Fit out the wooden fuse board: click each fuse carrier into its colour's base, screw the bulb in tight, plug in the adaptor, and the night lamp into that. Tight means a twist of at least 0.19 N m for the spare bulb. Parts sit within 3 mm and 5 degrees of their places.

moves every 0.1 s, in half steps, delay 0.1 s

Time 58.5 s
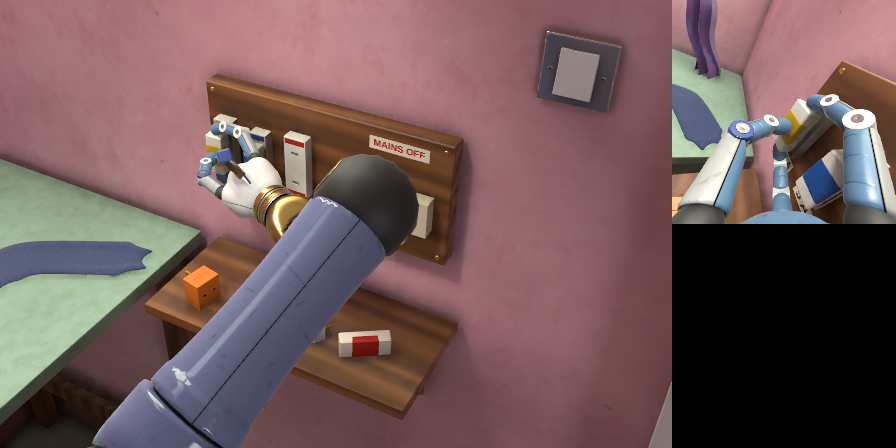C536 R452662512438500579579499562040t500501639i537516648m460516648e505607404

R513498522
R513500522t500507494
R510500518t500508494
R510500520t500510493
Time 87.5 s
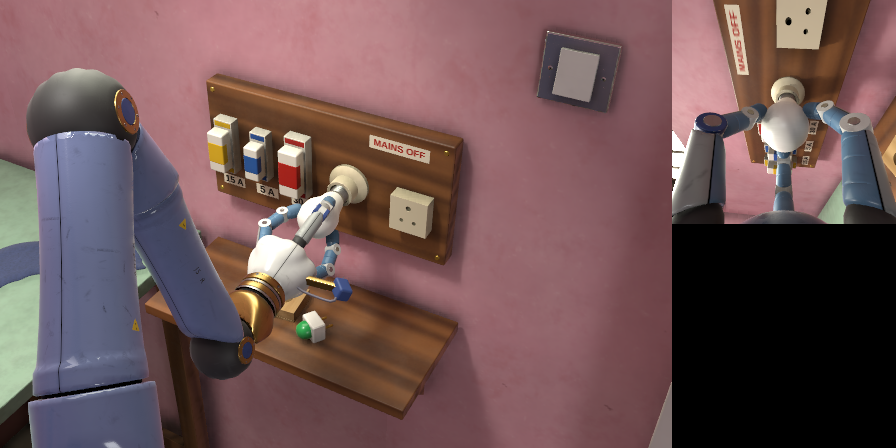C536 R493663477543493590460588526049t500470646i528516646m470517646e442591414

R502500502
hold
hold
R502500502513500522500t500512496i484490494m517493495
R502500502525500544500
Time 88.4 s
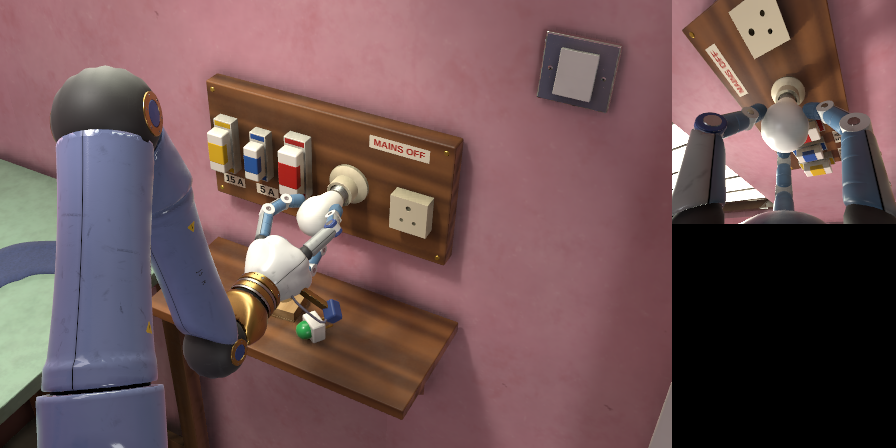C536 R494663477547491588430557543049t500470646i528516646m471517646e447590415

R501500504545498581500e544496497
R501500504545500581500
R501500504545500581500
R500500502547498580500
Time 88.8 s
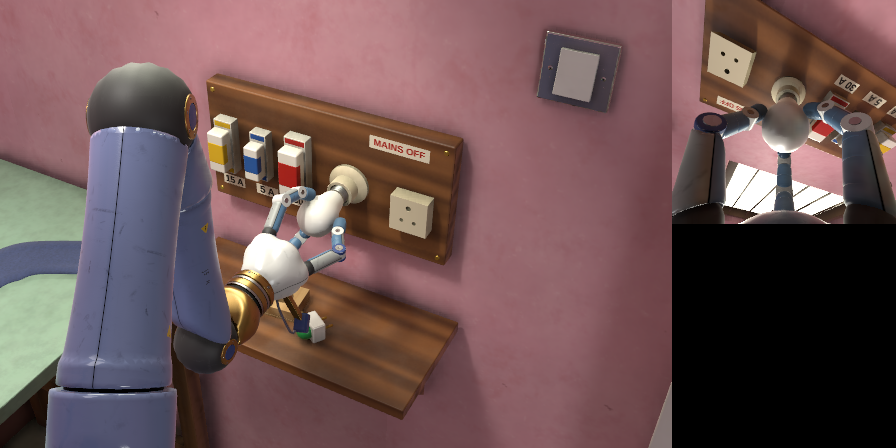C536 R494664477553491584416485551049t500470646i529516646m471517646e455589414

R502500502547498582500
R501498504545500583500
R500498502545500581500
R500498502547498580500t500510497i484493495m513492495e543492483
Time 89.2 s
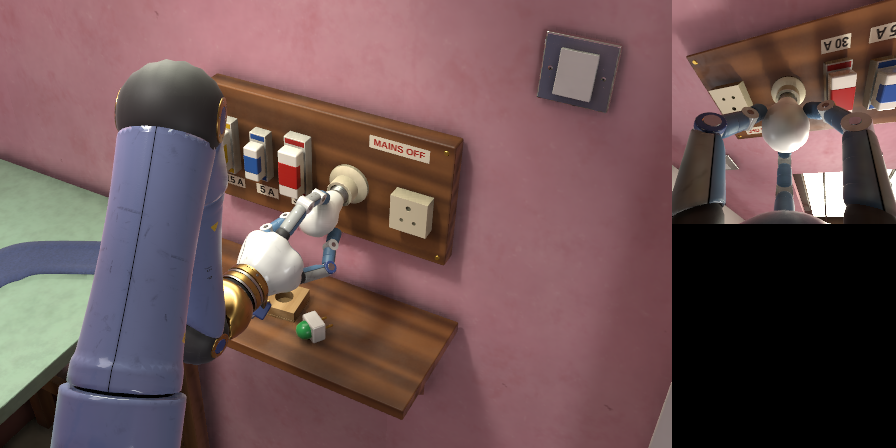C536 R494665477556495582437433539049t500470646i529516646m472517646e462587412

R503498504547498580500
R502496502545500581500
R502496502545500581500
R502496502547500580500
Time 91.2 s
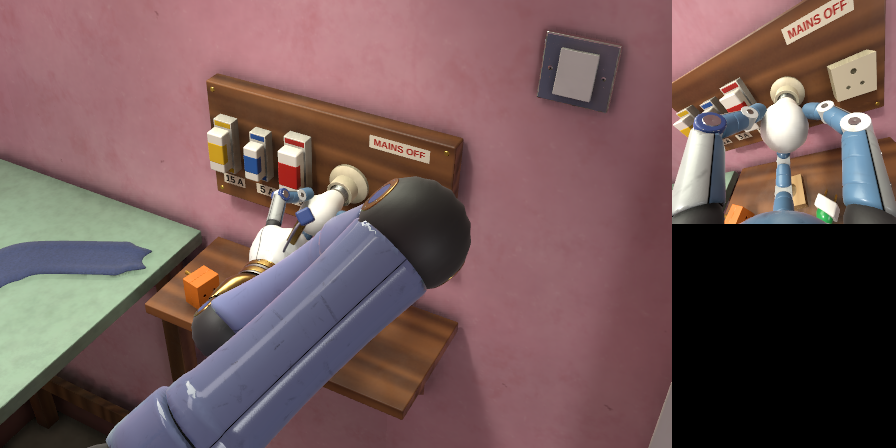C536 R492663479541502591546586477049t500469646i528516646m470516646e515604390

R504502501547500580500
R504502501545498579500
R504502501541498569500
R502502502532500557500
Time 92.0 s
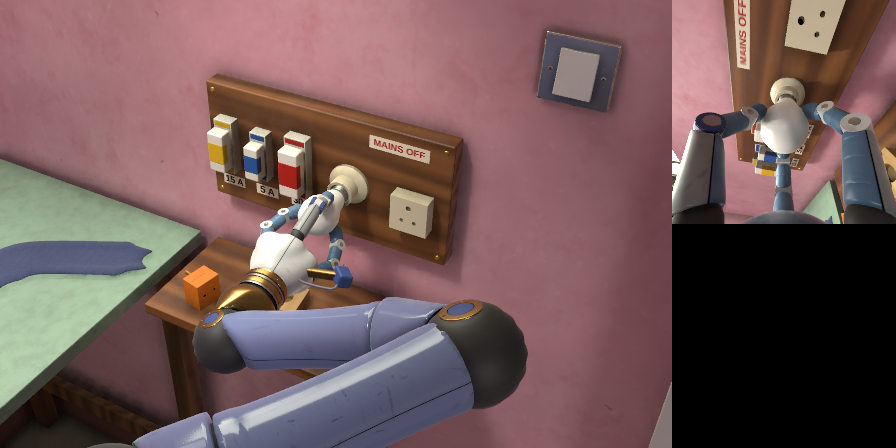C536 R494663479542494590472594519049t500469646i528516646m470516646e529633382

R502500502500500498500t500503499i496498499m504498499
R502500502487500478500t500499500i501500500m499500500
R500500502472502455500t500499500i501501500m499501500
R500500502462504432500t500498500i502501500m499502500
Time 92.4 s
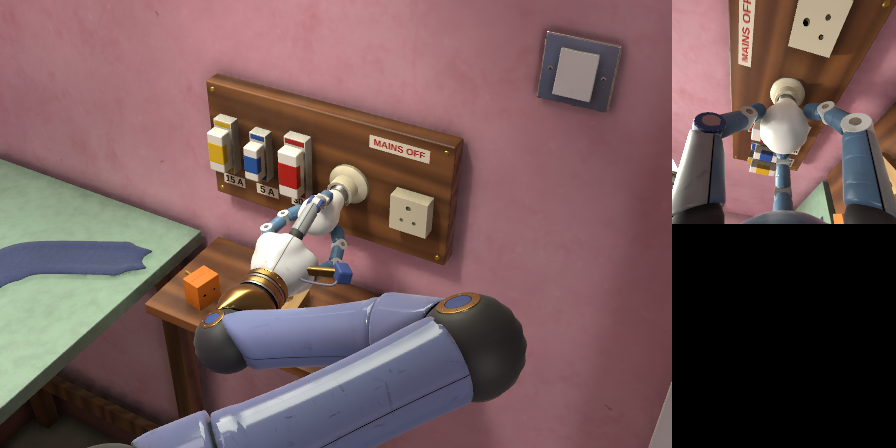C536 R494663479542495591482597514052t500468646i528517646m468516646e529631383

R498498500455504417500t500498500i502501500m499502500
R498498498450502414500t500493500i505502500m496503500e441398532
R498498498450504414500t500492500i506502500m496503500
R498498500451504412500t500494500i505502500
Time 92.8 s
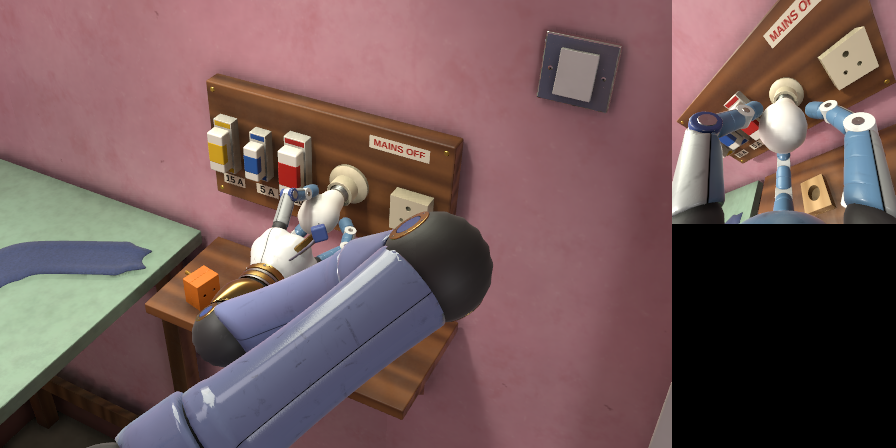C536 R493663479542500591539590481060t500463647i532519646m466519646e520612389

R498500500451504412500m499501501
R498500500452504414500
R498498498452504414500
R498498500451504412500
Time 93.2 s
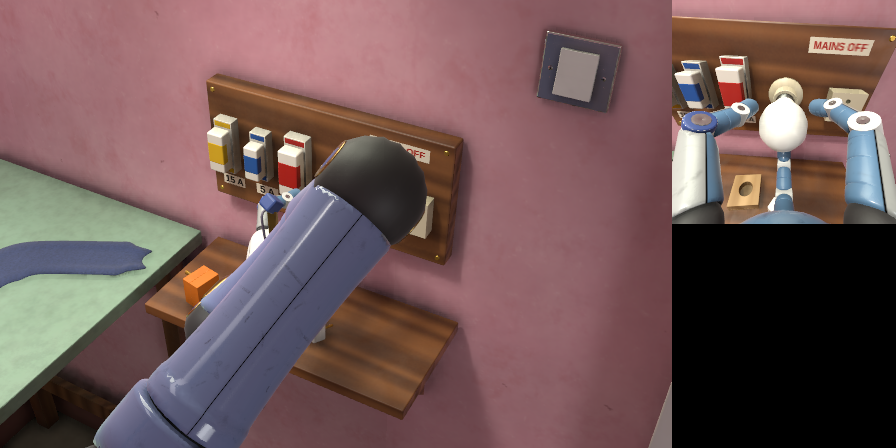C536 R492664479545503589582538457067t500459647i535520646m464521647e506598396

R500500498451504412500
R500500498452502414500
R498500498452502414500
R498500500453502412500
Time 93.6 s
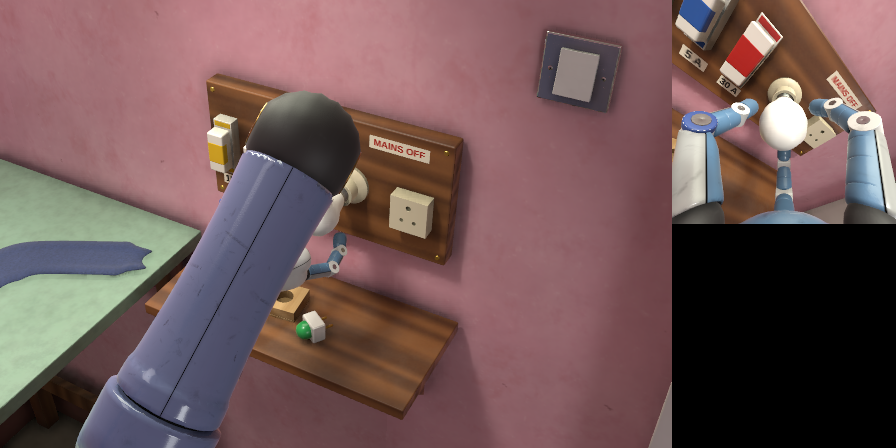C536 R492665479549503587585474454066t500459647i535520646m464521647e492590401

R500500500453500412500e452490516
R500500498451500412500
R500500498452500414500
R498500500452500414500
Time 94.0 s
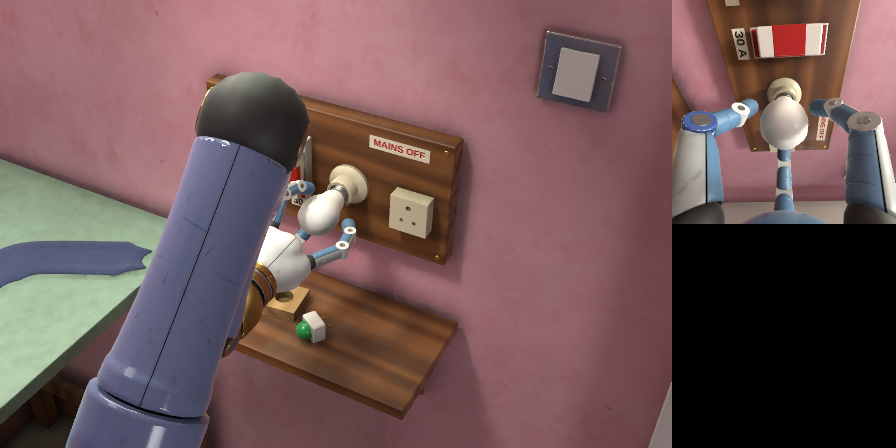C536 R493665478550501587547416474066t500459647i535520646m464521647e481587405

R502500500451500412500
R502500498451500412500
R500500498452500414500
R498500500452502414500e463494508
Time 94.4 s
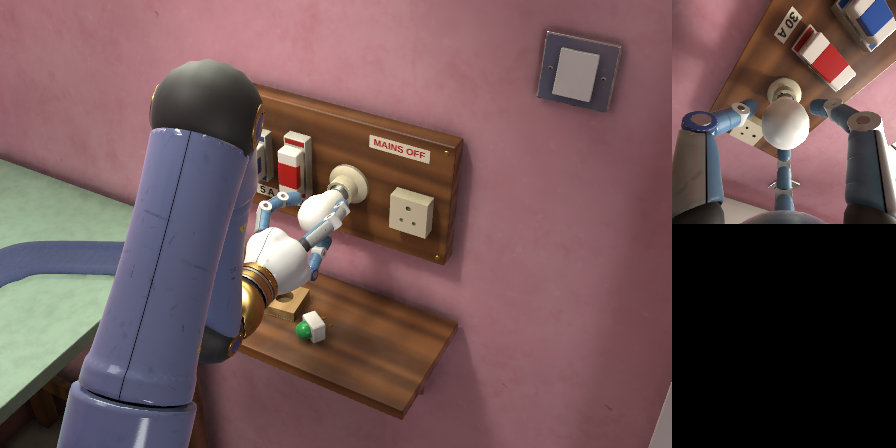C536 R494665478549499587478403512066t500459647i535520646m464521647e471585407

R500498500452502414500
R500500500450502414500
R500500498449502412500
R500498500451502412500
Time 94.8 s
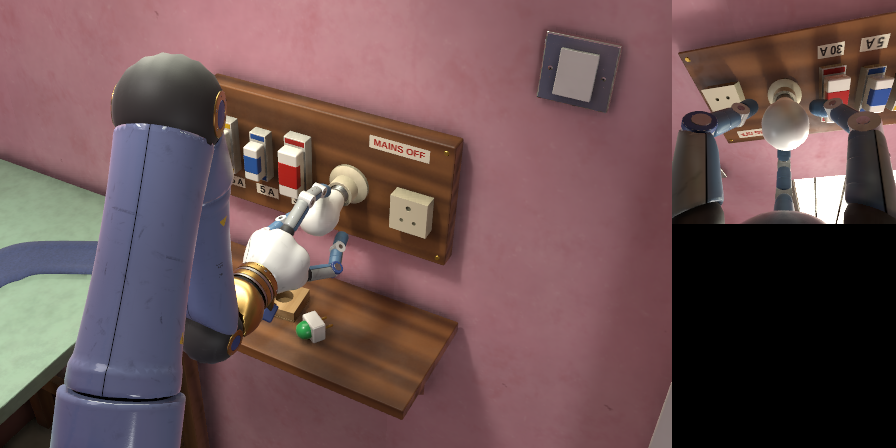C536 R494664477549499587427445541067t500459647i535520646m464521647e463584408

R500500500452502414500
R500500500452502414500
R498500500449500412500
R500500500449502412500e464504503
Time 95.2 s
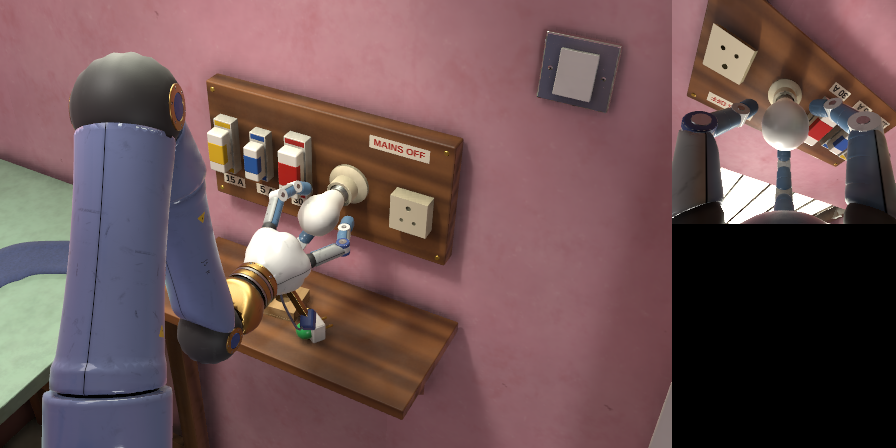C536 R494663478549499587414515549067t500459647i535520646m464521647e454585410

R500500498452502416500
R500500500459502427500
R500500500467500439500
R500498500483500465500
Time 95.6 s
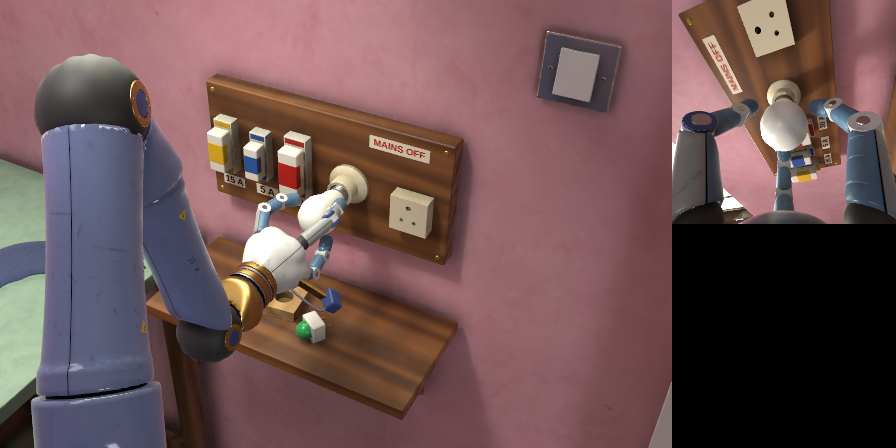C536 R494663478549499587437568536067t500459647i535520646m464521647e446585410

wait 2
R500500500500500500500
hold
Rt500503500i498499501m503498500
Rt500505500i496498501m505497500
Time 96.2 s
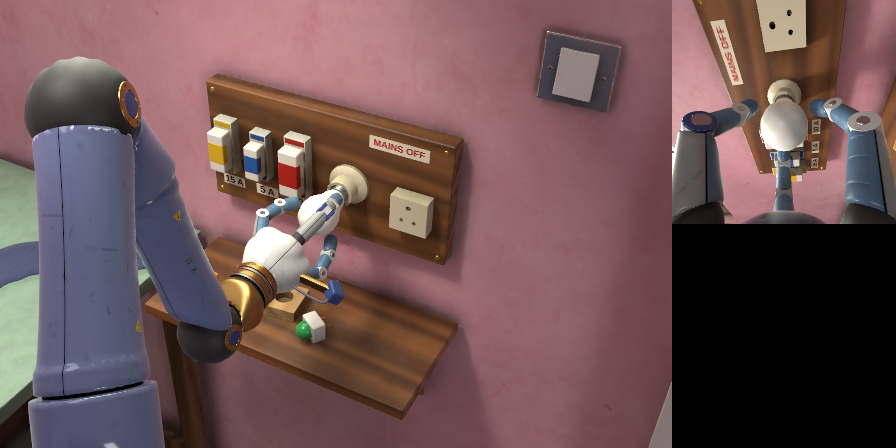C536 R493663478549499587448580530067t500459647i535520646m464521647e443586411

R500500500500500502500t500505500
R500500500501500504500t500505500i495497500m505497500
R500500500504500507500t500505500i495497500m505497500
R500500500516500527500t500505500i495497500m505497500
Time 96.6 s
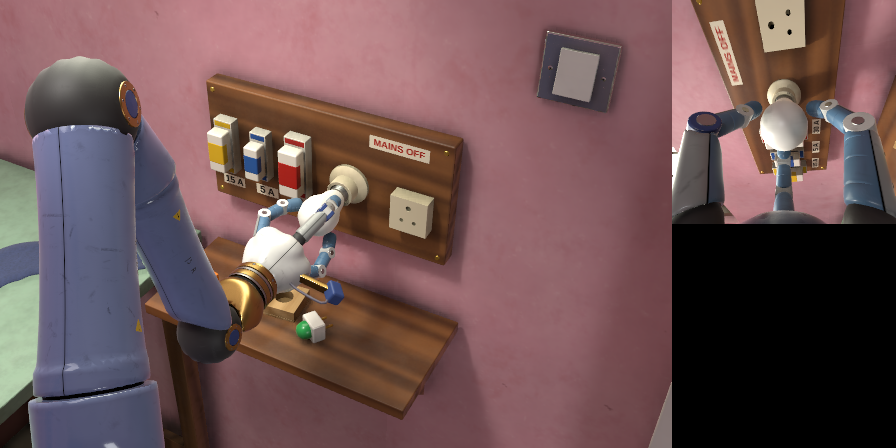C536 R493663478549499587448580530058t500463647i532519647m468518647e443586411

R500500500528500549500t500505500i495497500m501500500
R502498500541500573500t500503499i496498498m504497498
R502500500551500590500t500506498i491496497m509493497
R500500500555498599500t500510496i485493494m515489494
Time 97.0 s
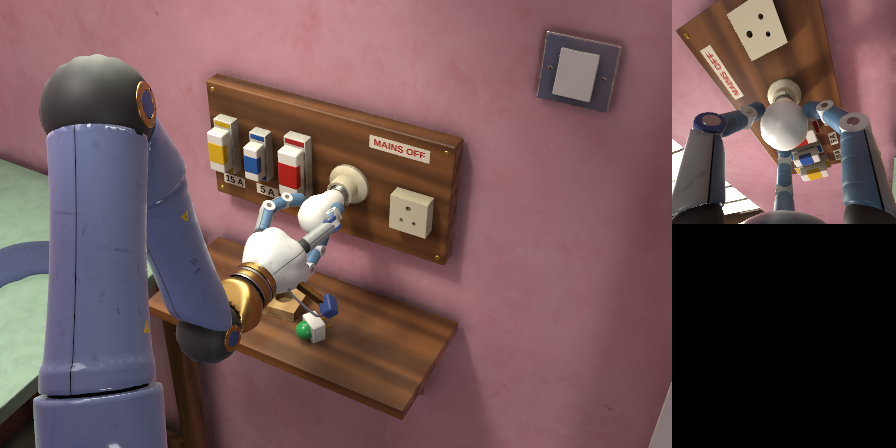C536 R494663478549499587425551543051t500467647i529516647m471518647e448585410

R500498500555498601500t500511496i485492494m516489494
R502498498555498601500e553496491
R500498498557500599500t500510497m515490494
R500498498557500599500i484493495
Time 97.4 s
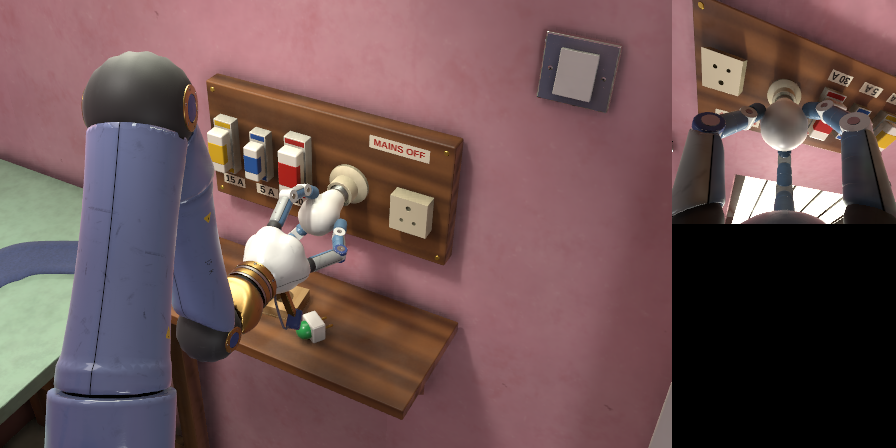C536 R494664478550499587417471547049t500468646i528515646m472517647e458584409

R500498498555498599500
R502498498557498599500
R502500498557498601500e555506491
R502500498557498601500
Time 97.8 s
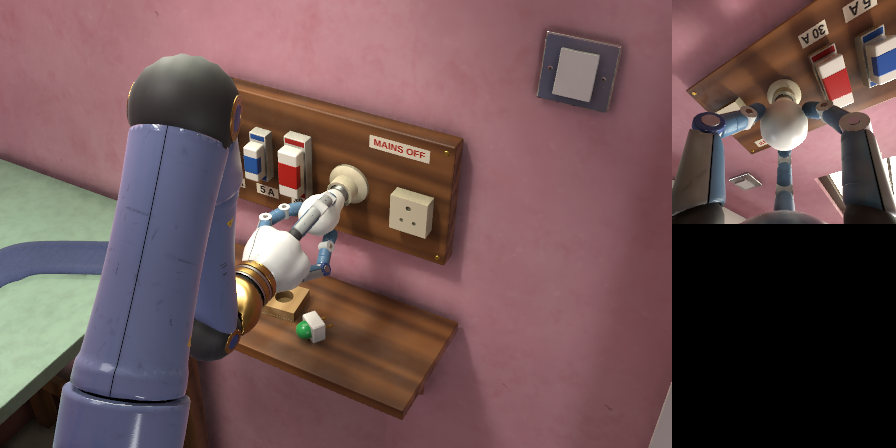C536 R494665478550500586463409521049t500468646i529515647m472517647e467585408

R502500498557498599500
R502500498557500599500i484495495m513490495
R502500498555500599500
R502500498557498599500e562518485
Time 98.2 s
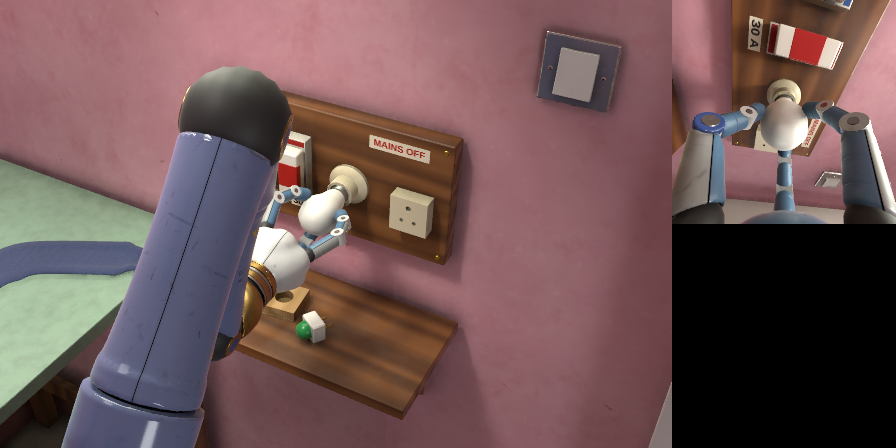C536 R493665479550500587534408480049t500468646i528515647m472517647e478587406

R502500498557498599500
R502500498557498601500
R502500498557500601500
R502500498557500599500
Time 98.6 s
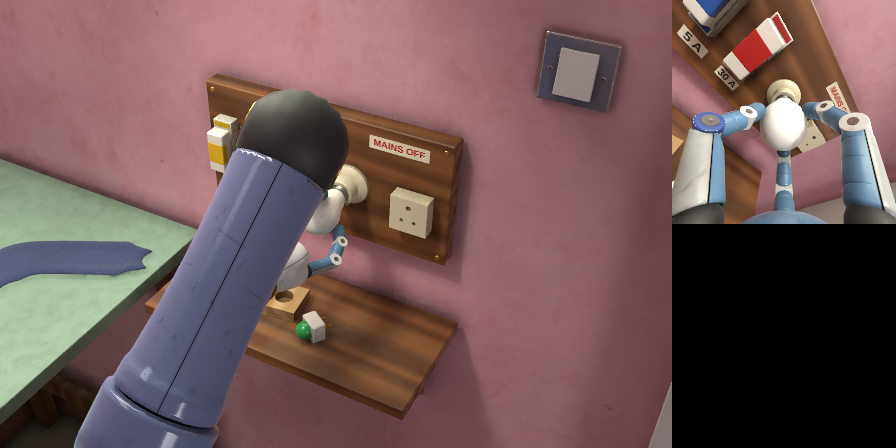C536 R492665479549500587582468454049t500468646i528516647m472516647e491591402

R502502498557498599500e575550478
R502502498557498599500
R502502498557498599500
R500502498557500599500
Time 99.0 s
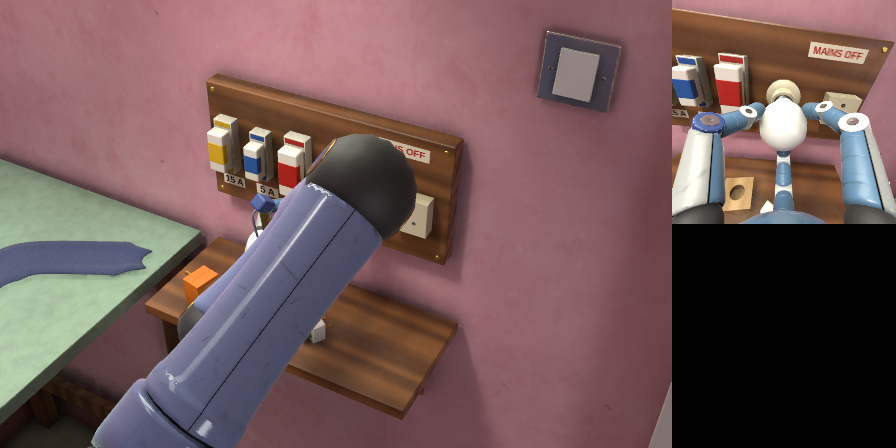C536 R492664479549500587576549457049t500467646i527516647m471516647e506600398

R500502498557500601500
R500500498557498601500
R500500498557498597500
R500500498550498584500
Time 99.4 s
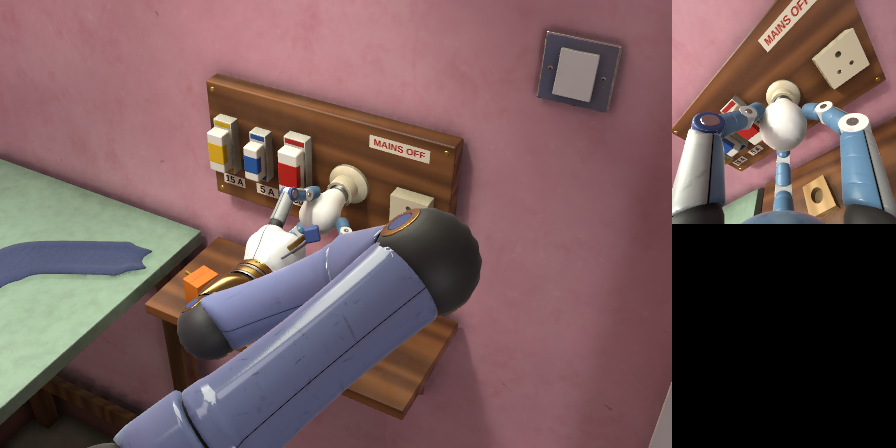C536 R493663479549500587519598489049t500468646i527516647m471516647e520617391

R500500498540498567500
R498500498524500540500
R498500498509500514500i487492495m516491495
hold
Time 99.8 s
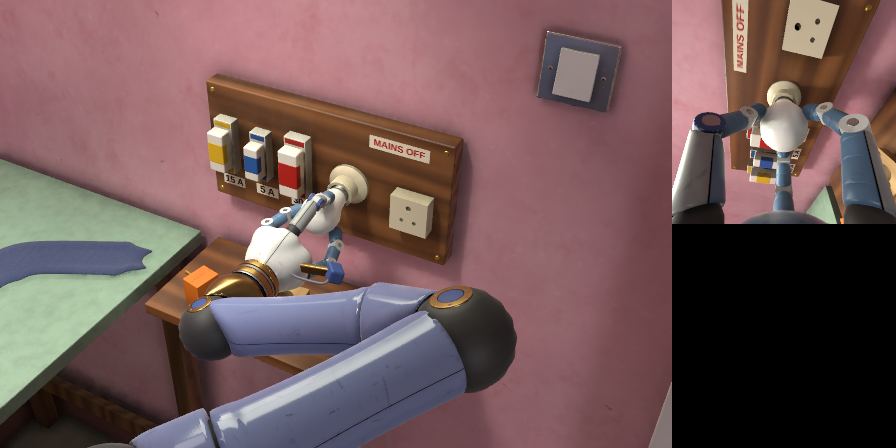C536 R494663479549499587471594517049t500469646i526517647m470517647e527633386

hold
Rt500505499i493496498m508495498
R498500498497500496500t500501500i499500500m500499500
R500500498485500475500t500499500i501501500m499500500
R500500498471500447500t500499500i501501500m499501500
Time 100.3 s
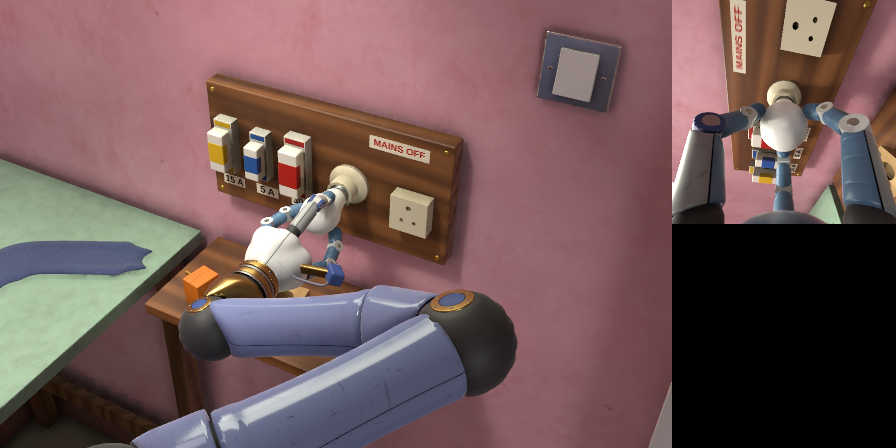C536 R494663479549499587471594517050t500468647i527517647m470517647e527633386

R498500500457500421500t500498500i502501500m499502500
R500500500448500406500t500498500i503501500m499502500
R500500500443502401500t500492500i507503500m495503500
R500500500443502401500
